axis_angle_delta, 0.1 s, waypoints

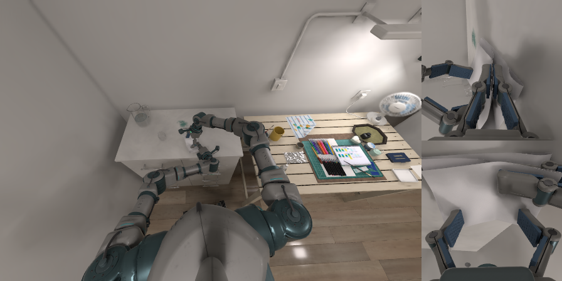R 576 -10 883, -7 40 -91, -98 -18 -1, 85. L 560 -59 860, 91 24 -34, -33 -7 -94, 2. Base. Head -15 58. Camera 65 -20 1699, 51 -14 -85, -26 -97 0

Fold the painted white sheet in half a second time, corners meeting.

right position: -0.3 1.0 0.6; rotation: 0.73 0.56 -0.38 1.5; gripper: 8.7
left position: -0.2 -0.7 -0.4; rotation: -0.56 0.33 -0.76 1.6; gripper: 0.0
base: 0.0 0.0 0.0
head: 0.2 0.1
